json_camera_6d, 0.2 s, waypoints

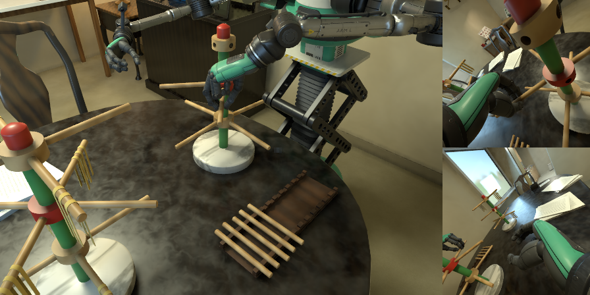R -285 -264 1006, 69 62 -37, -70 43 -57, 30, tips 15 24 124, 24 69 126, 6 69 125, -10 40 67, -21 39 59. L 2 -105 760, -14 79 60, 99 16 1, 8, tips 15 -36 125, 23 -59 125, 6 -58 126, -10 -43 56, -22 -41 51. Base. Camera 627, 0 -79 -61
{"right": {"position": [-0.285, -0.264, 1.006], "rotation": [0.195, -0.650, -0.735, -0.700, 0.433, -0.568], "gripper": 0.030, "thumb": [0.015, 0.024, 0.124], "index": [0.024, 0.069, 0.126], "middle": [0.006, 0.069, 0.125], "ring": [-0.010, 0.040, 0.067], "little": [-0.021, 0.039, 0.059]}, "left": {"position": [0.002, -0.105, 0.760], "rotation": [0.091, -0.591, 0.802, 0.986, 0.164, 0.010], "gripper": 0.008, "thumb": [0.015, -0.036, 0.125], "index": [0.023, -0.059, 0.125], "middle": [0.006, -0.058, 0.126], "ring": [-0.010, -0.043, 0.056], "little": [-0.022, -0.041, 0.051]}, "base": [0.000, 0.000, 0.000]}

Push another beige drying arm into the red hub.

{"right": {"position": [-0.285, -0.264, 1.006], "rotation": [0.195, -0.650, -0.735, -0.700, 0.433, -0.568], "gripper": 0.030, "thumb": [0.015, 0.024, 0.124], "index": [0.024, 0.069, 0.126], "middle": [0.006, 0.069, 0.126], "ring": [-0.010, 0.040, 0.067], "little": [-0.021, 0.039, 0.058]}, "left": {"position": [0.002, -0.109, 0.765], "rotation": [0.088, -0.592, 0.801, 0.987, 0.163, 0.012], "gripper": 0.000, "thumb": [0.016, -0.045, 0.122], "index": [0.023, -0.054, 0.124], "middle": [0.006, -0.053, 0.124], "ring": [-0.010, -0.042, 0.056], "little": [-0.021, -0.040, 0.052]}, "base": [0.000, 0.000, 0.000]}
